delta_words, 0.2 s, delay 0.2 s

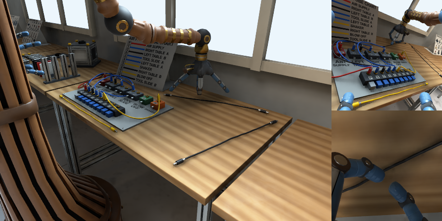R 173 461 1150, 0 100 0, 8 0 100, 16, tips 0 -18 163, 146 0 157, 0 18 163, -146 0 158. L -663 261 1173, 98 -1 19, 5 -95 -32, 195, tips 0 110 179, 110 0 179, 0 -109 179, -109 0 179. Camera 505, 0 44 90, 100 0 0

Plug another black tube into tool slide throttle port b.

R down 11 away 1 cw 10 open 1t500500500i500500500m500500500r500500500 L right 0t500501500i500500500m500500500r499500500
